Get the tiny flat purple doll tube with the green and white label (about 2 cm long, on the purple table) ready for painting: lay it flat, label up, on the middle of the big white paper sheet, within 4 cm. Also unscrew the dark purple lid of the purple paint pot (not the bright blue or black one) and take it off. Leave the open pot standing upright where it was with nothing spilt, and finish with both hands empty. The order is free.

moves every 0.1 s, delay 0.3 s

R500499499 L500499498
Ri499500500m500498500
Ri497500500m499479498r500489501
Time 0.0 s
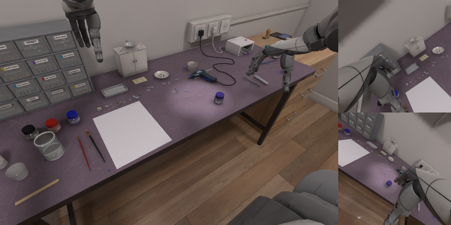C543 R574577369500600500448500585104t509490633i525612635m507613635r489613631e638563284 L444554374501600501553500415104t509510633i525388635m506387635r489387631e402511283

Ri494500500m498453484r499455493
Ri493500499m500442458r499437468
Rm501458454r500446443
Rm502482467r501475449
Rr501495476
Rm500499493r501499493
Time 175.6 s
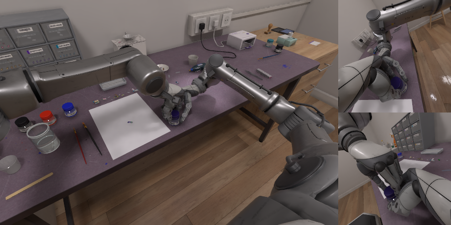C543 R501616364477557421404501528032t514525634i527572635m507575635r489547560e595596334 L502610364501600499445500416019t515474634i516424636m507453580r489457571e414549296

Rt497540485 Lt502473492m500500497r500500497e501519500
Rt497540485 L500498499500499500500t502474491m500500497r500500497e501521500
Rt497540485e499500502 L499498499500496500500t502473491m500500497r500499497e503510500
Rt497540485 L500499499501491501500t502473491m500500497r500499497e504501501
Rt497540485 L500497499501486501500t502473491m500500497r500499497
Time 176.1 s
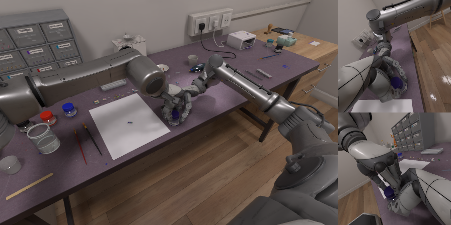C543 R501617364477557421404501528032t514525634i527571635m507575635r489547560e595597333 L502611364502600499445500416017t515473634i516426635m507453574r489457566e414553296

Rt497539485 L500498498500482500500t502473491m500500497
Rt497539485 L500498499500480500500t502473491m500499497r500499498
Rt497539485 L500498499500480500500t502473491
Rt497539485 L500498499500480500500t502473491r500498499
Rt497539485 L500498499500480500500t502473491
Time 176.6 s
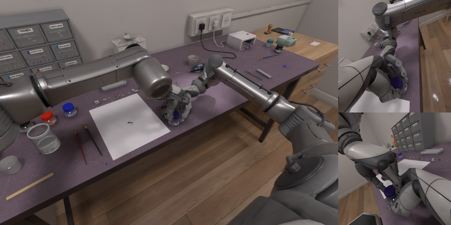C543 R501616364477557421404501528032t514525634i527572635m507575635r489547560e595596334 L502610364502600499465500406017t515473634i516426635m507453569r489455562e416553297

Rt497539485 L500497499500480501500t502473491
Rt497539485 L500497499500480501500t502473491
Rt497539485 L500499499500480501500t502473491
Rt497539485 L500499499500481501500t502473491
Rt497539485 L500499499500481501500t502473491
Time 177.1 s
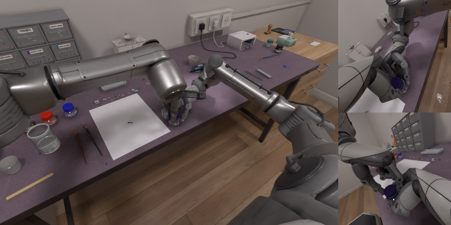C543 R501616364477557421404501528032t514525634i527572635m507575635r489547560e595596334 L502610364502600500500500400018t515473634i516426635m507452568r489453560e422548298

Rt497539485 L500499499500480500500t501473491e522494502
Rt497539485 L500499499501480500500t501473491
Rt497539485 L500499499501481501500t501473491
Rt497539485 L499498499500485501500t501473491
Rt498539485 L500499498500489500500t501472491
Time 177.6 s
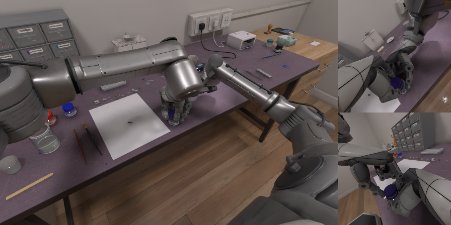C543 R501616364477557421404501528032t514525634i527572635m507575635r489547560e595595334 L501609365502600500535499406018t515473634i516426635m507452568r489453560e432544300

Rt498539485 L499499499500494500500t501472491
Rt498540485 L499499499t501472491
Rt498539485 Lt501472491
Rt498539485 Lt501472491
Rt498539485 Lt501472491
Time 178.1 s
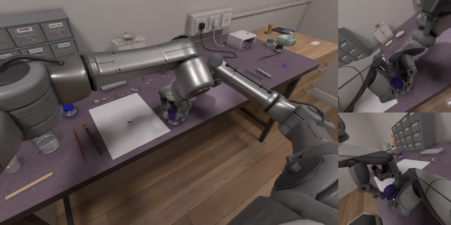C543 R501616364478557421404501528032t514525634i527572635m507575635r489547560e595595334 L501609365501600501553500415018t515473634i516427635m507452568r489453560e439543300

Rt498539485 Lt501472491
Rt498539485 Lt501472491
Rt498539485 Lt501472491
Rt498539485 L499498499t501472491e503496500
Rt498539485 Lt501472491e503491499
Rt498540485 L499497499t501472491
Rt498539485 Lt501472491i504527491
Rt498539485 L499497499t501472491
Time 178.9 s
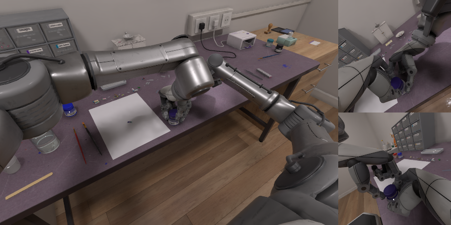C543 R501616364478557421404501528032t514525634i527572635m507575635r489547560e595596334 L501609364501600501552500415018t515473634i516427635m507452568r489453560e439542300

Rt498539485m499479491 L499497499t501472491
Rt498539485 L500497499t501472491
Rt498539485 Lt501472491
Rt498539485 L500498499t501472491i504527490
Rt498539485 L500497499t501472491
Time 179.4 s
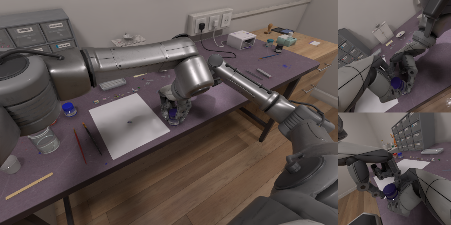C543 R501616364478557421404501528032t514525634i527572635m507575635r489547560e595596334 L501608364501600501553500415018t515473634i517427635m507452568r489453560e440540300

Rt498539485 Lt501472491
Rt498539485 L500497499t501472491
Rt498539485 L499496498t501472491
Rt498539485 L499496498t501472491
Rt498539485 L500496498t501472491
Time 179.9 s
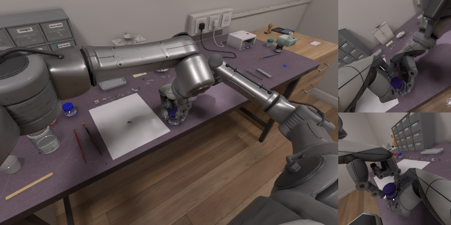C543 R501616364477557421404501528032t514525634i527572635m507575635r489547560e595596334 L501608365501600501553500415018t515473634i516427635m507452568r489453560e440539300

Rt498539485 L500496499t501472491
Rt498539485 L500496499t501472491
Rt498539485 Lt501472491
Rt498539485 L500498499t501472491
Rt498539485 Lt501472491
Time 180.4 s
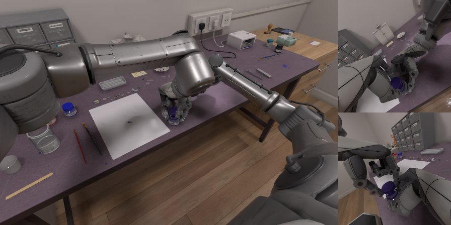C543 R501616364477557421404501528032t514525634i527572635m507575635r489547560e595596334 L501606364501600501553500415018t515473634i516427635m507452568r489453560e440539300

Rt498539485 Lt501472491
Rt498539485 L499498498t501472491
Rt498539485 L499494498t501472491e504493500
Rt498539485 L499488498t501472491e502487498
Rt498540485 L499482499t501472491e505482498
R500499499t498539485 L499480499t501472491e502483497
R500497500t498539485 L498482499500503500500t501472491e500486498
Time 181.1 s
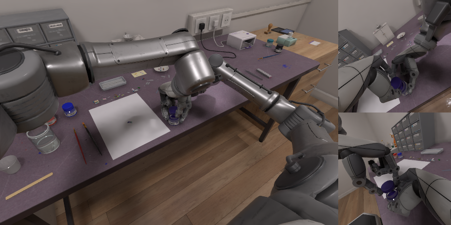C543 R501616364477557421404501528032t514525634i527571635m507575635r489547560e595596334 L501605364501600501553500415018t515473634i516427635m507452568r489453560e440537299

R501494501t498539485 L499487498500506500500t501472491e497489498
R503491502500501500500t497536487i496484495m499481492 L499492498500508500500t501472491e495489497
R505490503501502500500t496529491i497488496m500484494 L499494498500510500500t501472491e493492498
R507492504501505500500t496529491 L500496498500511500500t501472491
R510495506500507500500t496529491 L500496499500511499500t501472491
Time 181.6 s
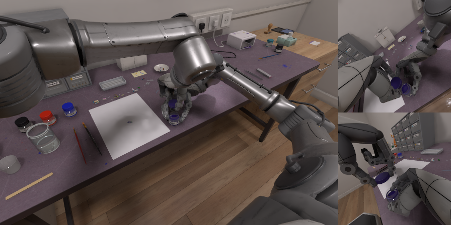C543 R501615365477557421404501528032t514525634i527571635m507575635r489547560e595595334 L501597364501600501549500413018t515473634i516427635m507452568r489453560e439528298

R512498508499508500500t496529491m500485494 L500497499500511499500t501472491
R513498509500508501500t496529491i497488497 L500497499500511500500t501472491
R513498509500508500500t496529491 L500497499500511500500t501472491
R514498509500508500500t496529491 L500497499500511500500t501472491
R515499509500509500500t496529491 L500497499500511499500t501472491
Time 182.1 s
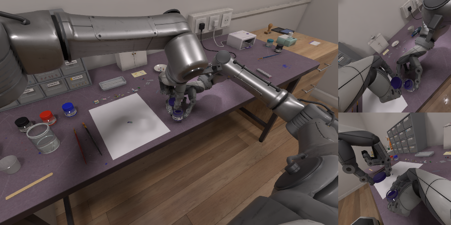C543 R505613368470557423407501537033t514524634i526572635m508575635r489547560e600593332 L501595364501600501532500405018t515473634i516427635m507452568r489453560e434526297

R515498510500509500500t496529491i498487496 L500498499500511499500t501472491
R515498510500508500500t496529491 L500499499500510500500t501472491
R516498510500508500500t496529491 L500499499500508500500t501472491
R517498510500508500500t496529491 L500499499500506500500t501472491
R517498511500508500500t496529491 L499499498500504500500t500472491
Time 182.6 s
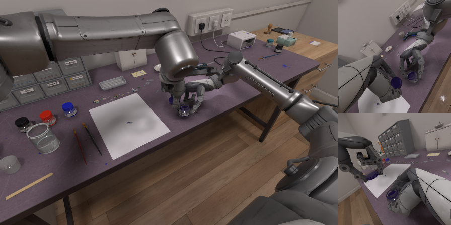C543 R512612374459557429414501550033t514524634i526572636m508575635r489547560e606591327 L501594364502600500513500401018t515473634i516427635m507452568r489453560e429526297

R517499511500508500500t496529491 Lt500472491
R516499511500508500500t496529491 L500499499t500472491
R516499510500508500500t496529491 Lt500472491
R516498511501508500500t496529491 Lt500472491
R516499510500509500500t497529491e508494494 Lt500472491
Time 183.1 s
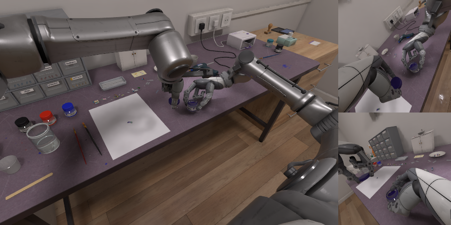C543 R520612381449556435422500562033t514524634i526572635m508575635r489547560e611589323 L501594364501600500503500400018t515473634i516427635m507452568r489453560e426527296

R515499509500509500500t497529491 Lt500472491
R515499509500508500500t497529491 Lt500472491
R515499510501508500500t497529491 Lt500472491
R515498511500509499500t497529491 Lt500472491
R515499511500509499500t497529491i497488497 Lt500472491
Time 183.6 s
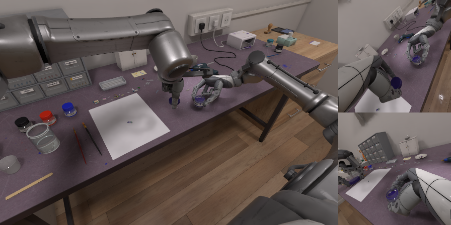C543 R528612387440556443432501573033t514524634i526572635m508575635r489547560e616586319 L501594364501600500503500400018t515473634i516427635m507452568r489453560e426527296

R515499511500508500500t497529491m498484494 Lt500472491
R515500511500508500500t497529491 Lt500472491
R515499511500509500500t497529492m499484494 Lt500472491
R515498511501509500500t497529491 Lt500472491
R515499510501509500500t497529491 Lt500472491
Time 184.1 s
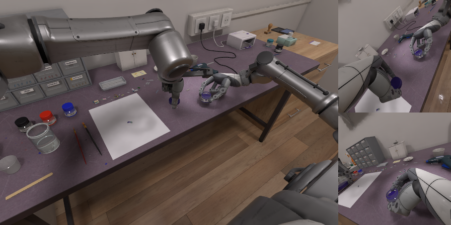C543 R535612394432557453443501582033t514524634i526572636m508575635r489547560e619585315 L501594364501600500503500400018t515473634i516427635m507452568r489453560e426527296

R514500510500508500500t497529491 Lt500472491
R514500509500508500500t497529491 Lt500472491
R514500509500509500500t497529491 Lt500472491
R513500509500509500500t497529491e504495496 Lt500472491
R513500508500509500500t497529491 Lt500472491
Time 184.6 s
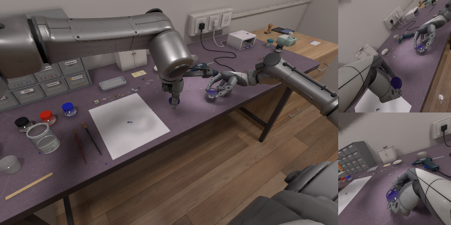C543 R543612400426557464457501590033t514524634i526572636m508575636r489547560e621584312 L501594364501600500503500400018t515473634i516427635m507452568r489453560e426527296

R513499507500508500500t497529491 Lt500472491
R512500506500508500500t497529491 Lt500472491
R510501505501506500500t497529491 Lt500472491
R507503503t497529491 Lt500472491
R505505502t497529491 Lt500472491
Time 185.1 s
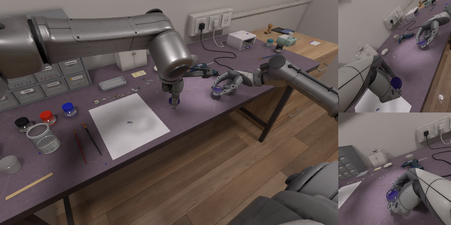C543 R550613406421556475471501596033t514524634i526572636m508575636r489547560e624582309 L501595364501600500503500400018t515473634i516427635m507452568r489453560e426527296

R503504501t497529491 Lt500472491
Rt497529491 Lt500472491
Rt497529491 Lt500472491
Rt497529491 Lt500472491
R500499499t497529491 Lt500472491
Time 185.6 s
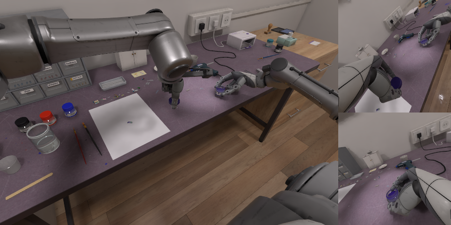C543 R554615408420556480476500597033t514524634i526572636m508575636r489547560e624583308 L501595364501600500503500400018t515473634i516427635m507452568r489453560e426527296

Rt497529491 Lt500472491
Rt497529491 Lt500472491
R500499499t497528491 Lt500472491
R500500498t497528491 Lt500472491
R500501498t497529491 Lt500472491
Rt497529492 Lt500472491
Rt497528491 Lt500472491
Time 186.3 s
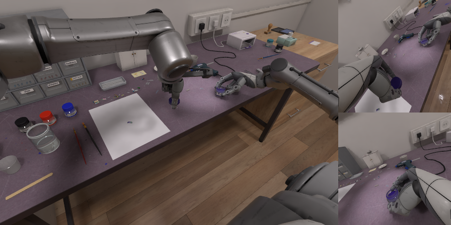C543 R554616409420556480476500597033t514524634i526572636m508575636r489547560e624583309 L501595364501600500503500400018t515473634i516427635m507452568r489453560e426527296

R499498499t498534488i498485495m499481492 Lt500472491
Rt498534488 Lt500472491
Rt498534488 Lt500472491
Rt498534489i497486496 Lt500472491
Rt498534489 Lt500472491
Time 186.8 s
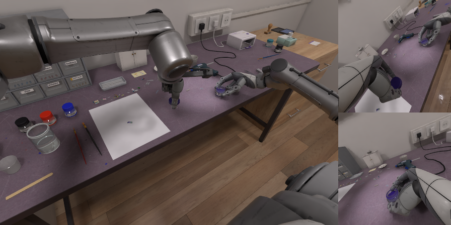C543 R554616409420556480476500597033t514525634i526572635m508575635r489547560e624583308 L501595365501600500503500400018t515473634i516427635m507452568r489453560e426527297

Rt498534488 Lt500472491
R500499498t497529491i497489497m499484494 Lt500472491
Rt497529492 Lt500472491
Rt497529492 Lt500472491
Rt497529492i498488497 Lt500472491
R500500499t497529491 Lt500472491
Rt497529491 Lt500472491
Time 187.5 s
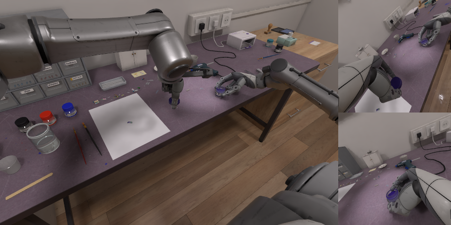C543 R554616408420556480476500597033t514524634i526572636m507575635r489547560e624583308 L501595364501600500503500400018t515473634i516427635m507452568r489453560e426527296

Rt497529491 Lt500472491
R500498499t498532489i497486496m499482493 Lt500472491
Rt498532489 Lt500472491
Rt498532489 Lt500472491
Rt498532490 Lt499472491
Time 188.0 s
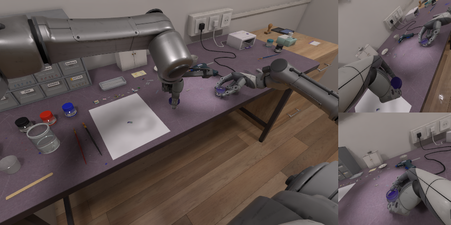C543 R554616409420556480476500597033t514524634i526572636m507575635r489547560e624583309 L501595365501600500503500400018t515473634i516427635m507452568r489453560e426528297

Rt498532490 Lt499472491
Rt498532490 Lt499472491
Rt498517496i499493498m500490497 Lt499472491
Rt500500499i500500501m500499500 Lt499472491
Rt500499500i500501500m500501500 Lt499472491
Lt499472491
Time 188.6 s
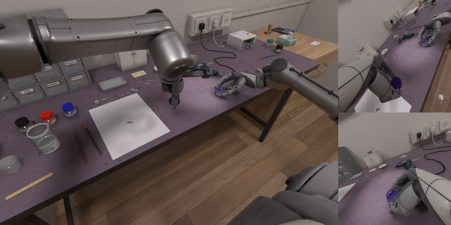C543 R554616409420556480476500597033t514525634i526572636m507575635r489547560e624583308 L501595364501600500503500400018t515473634i516427635m507452568r489453560e426527297

Ri500501499m500501499 Lt499472491
Rt500500499i500501500m500501500 Lt499472491
Rt499496500i499506500m500505500 Lt499472491
Rt499493500i499512500m500508500r500498505 Lt499472491
Rt499491500i499513499m500510499 Lt499472491
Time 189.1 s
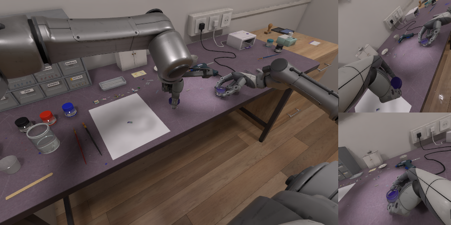C543 R554616409420556480476500597037t514522634i526574636m507577635r489547560e624583308 L501595364501600500503500400018t515473634i516427635m507452568r489453560e426527297

Rt499491500i500511500m500510500r500499506 Lt499472491
Ri500507500m500507500r500499506 Lt499472491
Rr500499505 Lt499472491
Rt500499500r500499504 Lt499472491
Rr500499502 Lt499472491
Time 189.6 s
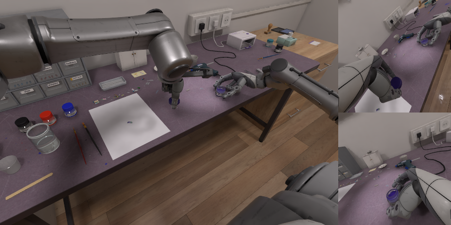C543 R554616409420556480476500597061t512512634i525589635m507589635r489545566e624583308 L501595364501600500503500400018t515473634i516427635m507452568r489453560e426527296

Lt499472491
Lt499472491
Lt499472491
Lt499472491
Lt499472491
Lt499472491
Lt499472491
R500498499 Lt499472491
R500495499 L500501499t499472491
R502491499 L500504499t499472491
R503488499 L499507499t499472491
R505485500 L499508498t499472491
R507483500 L500510499t499472491
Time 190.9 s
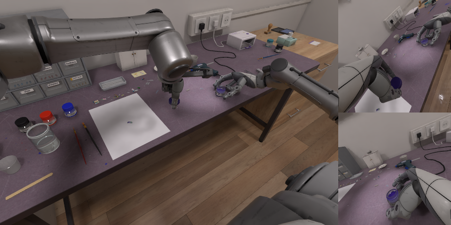C543 R554615409420556480476500597065t512510634i525591636m507592635r489543571e624583308 L501595365501600500503500400018t515473634i516427635m507452568r489453560e426528297

R508481501 L500512499t499472491
R509481501 L500512499t499472491
R510481501 L500512498t499472491
R511482501 L500512499t499472491
R511482501 L500513499t499472491
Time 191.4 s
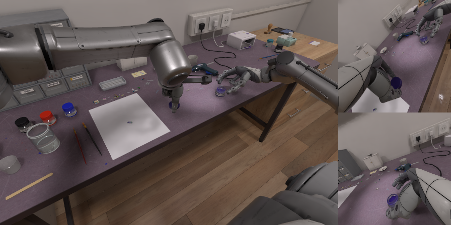C543 R557608409420556480476500597065t512510634i525591636m507592635r489543571e625580308 L501600365501600500503500400018t515473634i516427635m507452568r489453560e427530297

R512483500 L500512499t499472491
R513484499 L500512499t499472491
R513485498 L500512499t499472491
R513485497 L499512499t499472491
R515486495e503491498 L499512499t499472491
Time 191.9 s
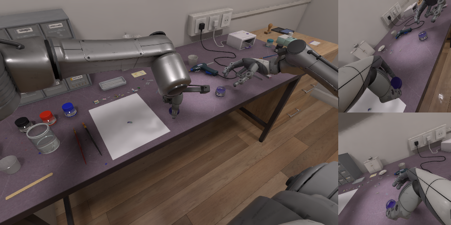C543 R563600410420556480476500597065t512510634i525591636m507592635r489543571e626576309 L501607365501600500503500400018t515473634i516427635m507452568r489453560e427534298

R515488494e503492497 L500511499t499472491
R513490494e502496498 L500509499t499472491
R511492496 L500507499t499472491
R508494497 L499505499t499472491
R505495497 L500503499t499472491
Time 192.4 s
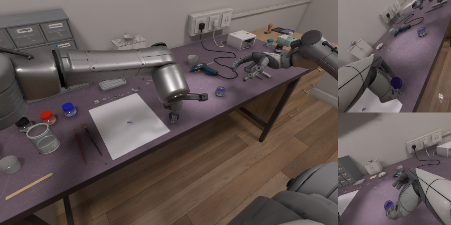C543 R570593409420556480476500597065t512510634i525591636m507592635r489543571e628572307 L501614365501600500503500400018t515473634i516427635m507452568r489453560e428538299

Lt499472491
Lt499472491
Lt499472491
Lt499472491
L499499499t499472491
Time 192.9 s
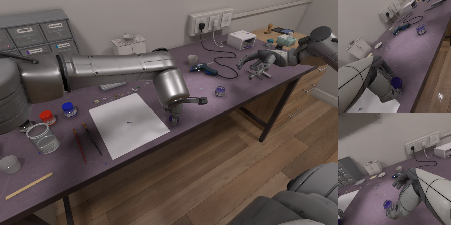C543 R574591408420556480476500597065t512510634i525591636m507592635r489543571e628571306 L501616365501600500503500400018t515473634i516427635m507452568r489453560e428539299

L499500499t499472491
L499501499t499472491
L500502499t499472491
Lt499472491
L500501498t499472491
Lt498472491
Lt498472491
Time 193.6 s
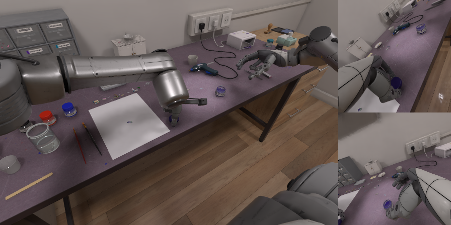C543 R574591408420556480476500597065t512510634i525591636m507592635r489543571e628571306 L501617365501600500503500400018t515473634i516427635m507452568r489453560e428540299

L500500499t498472491
L500501499t498472491
Lt498472491
L500499499t498472491
Lt498472491
Lt498472491
Lt498472491
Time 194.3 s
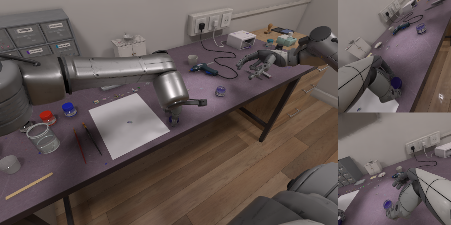C543 R574591408420556480476500597065t512510634i525591636m507592635r489543571e628571306 L501617365501600500503500400018t515473634i516427635m507452568r489453560e428540299

Lt498472491
Lt498472491
Lt499485496i502514496
Lt500499500i500501500
Lt500501500i500499500
hold
Lt500500499i500499500
Li500499500
Lt499504500i500495500m500500501
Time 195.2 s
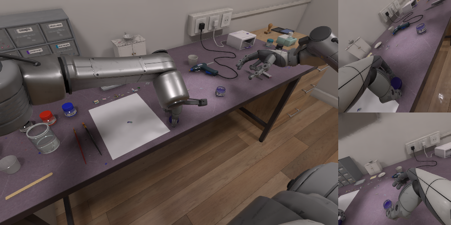C543 R574591408420556480476500597065t512510634i525591636m507592635r489543571e628571306 L501617365501600500503500400021t514476634i516426635m507452568r489453560e428540299

Lt499507500i500491500m500501506r500502505
Lt499506501i500491500r500503507
Lt499502500i500492500m500500507r500503507
Lm499500506r500501506
Lm499500506
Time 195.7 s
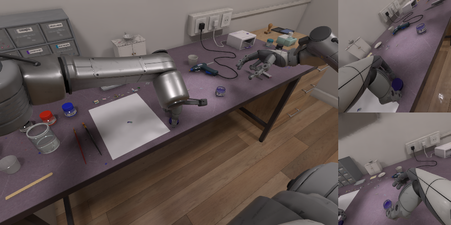C543 R574591408420556480476500597065t512510634i525591636m507592635r489543571e628571306 L501617365501600500503500400027t514479634i516421635m507452570r489454561e428540299

Li501500500r500500503
Lm500500502
Li500502500
Li500502500
Li500503500
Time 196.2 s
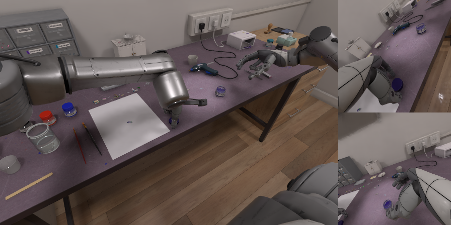C543 R574591408420556480476500597065t512510634i525591636m507592635r489543571e628571306 L501617365501600500503500400032t513482634i517413635m506453580r489457571e428540299

Li500503500
hold
L499496498
L499490498i499502500
L499483498i500501500
L498477498
L497472498
L497470497
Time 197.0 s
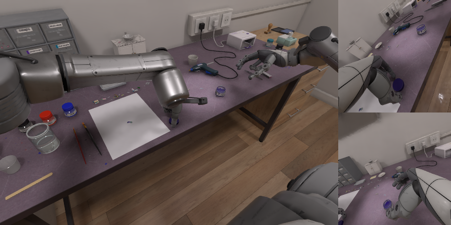C543 R574591408420556480476500597065t512510634i525591636m507592635r489543571e628571306 L501615365501600500503500400030t513481634i516418635m506453580r489457571e428539299

L495470496
L493470494
L490471491
L488472489
L485473487
